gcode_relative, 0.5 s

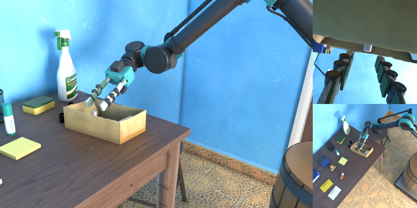R 886 300 91, -16 89 -42, -98 -18 0, 40. Camera 285 831 402, 54 -76 -37, -80 -60 4

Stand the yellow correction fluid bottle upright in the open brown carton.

G91 G1 X5.7 Y-30.0 Z92.8 A0.0 B0.0 C-0.1 S70.0
